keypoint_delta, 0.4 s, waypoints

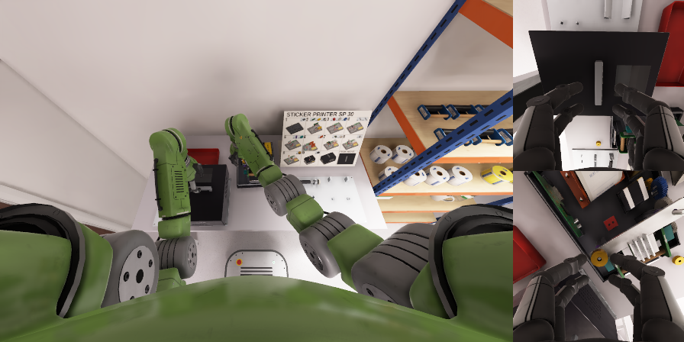R -69 713 453, 0 100 0, 89 0 -45, 33, tips 19 -24 146, 18 25 146, -18 23 147, -18 -24 147. L -253 639 313, 0 100 0, 0 0 100, 46, tips 18 31 147, 18 -31 146, -18 -31 147, -18 31 146. Base. Head 0 60. Camera 827, 0 87 50, 100 0 0

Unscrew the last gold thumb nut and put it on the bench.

R496500504513500509487500488t500500500i500499500m500500500r500500500 L500500500500500504500500495t500500500i500499500m500499500r500500500 B500500500
